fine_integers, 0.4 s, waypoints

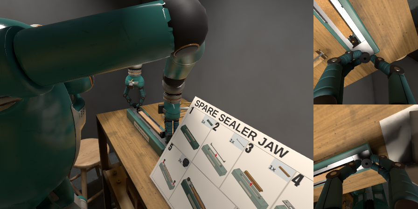R 437 -62 80, 0 0 -100, -15 -99 0, 20, tips 0 -19 145, 12 18 146, -12 18 146. L 378 248 83, 0 0 -100, -89 46 0, 19, tips 0 19 146, 12 -18 147, -12 -17 147. Base. Camera 185 -606 486, 31 85 -42, 95 -32 5
43722,-6194,7952,31282,-2372,51,1999,0,-1884,14503,1152,1845,14611,-1151,1804,14590,37836,24765,8252,-16272,26863,-26,1904,0,1862,14612,1152,-1771,14683,-1151,-1733,14696,0,0,0

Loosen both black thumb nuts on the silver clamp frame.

43668,-6221,8064,30867,5797,8,0,0,961,13021,1152,-452,13667,-1151,-420,13652,37815,24647,8128,-22880,21511,-23,0,0,-1027,13093,1151,220,13792,-1151,523,13669,5,-3,-1
